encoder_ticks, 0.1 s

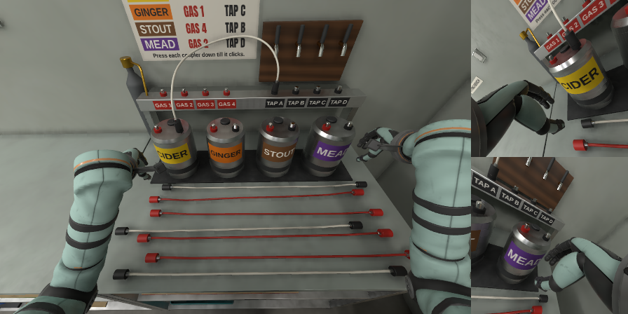R joints 39 34 15 127 68 -132 87, 552 -353 208, 31 12 -94, 87 -45 23, 34, tips 13 16 104, 18 63 106, 4 63 105. L joints 38 24 -4 131 53 -143 102, 535 240 161, 27 0 -96, -84 -49 -23, 34, tips 13 -16 105, 18 -63 105, 3 -62 105. Torso joints 175. Base. Head 0 32. Camera 215 -20 533, 70 1 -71, 0 -100 -2
2491,2439,2215,3488,2821,542,3044,34,13,16,104,18,63,106,4,63,105,2476,2326,1998,3540,2654,424,3205,34,13,-16,105,18,-63,105,3,-62,105,175,0,0,2048,2047,2411

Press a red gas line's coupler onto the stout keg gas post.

2458,2463,2213,3469,2800,597,2954,34,13,15,104,18,63,106,4,63,105,2475,2337,1992,3532,2672,413,3175,34,13,-16,105,18,-63,105,3,-62,105,175,0,0,2048,2047,2412
